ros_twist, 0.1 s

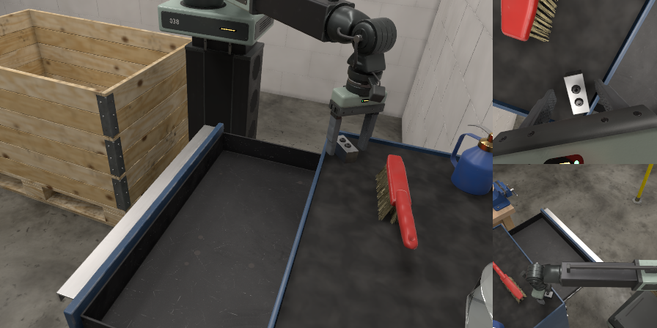R 559 587 985, 0 0 -100, 60 -80 0, 75. Camera 1358 575 1456, -78 -23 -58, -31 95 6

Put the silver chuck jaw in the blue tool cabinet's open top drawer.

twist: {linear: {x: 0.001, y: -0.014, z: -0.002}, angular: {x: 0.00, y: 0.00, z: 0.00}}
gripper: {position: 0.075}
